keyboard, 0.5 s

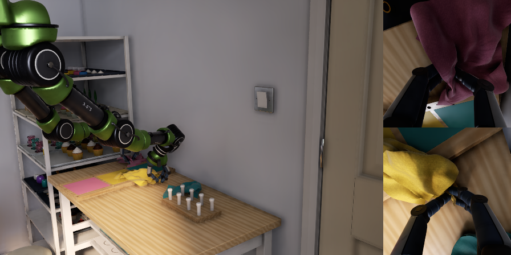R -170 583 1608, -7 94 33, 96 -3 29, 0, tips 0 -1 144, 12 10 148, -12 21 144. L -345 585 1906, 0 100 0, 97 0 25, 0, tips 0 13 143, 12 2 144, -12 2 145. Base. Camera 1383, -1 21 98, 100 3 0

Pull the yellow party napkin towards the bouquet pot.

R> d2 s3
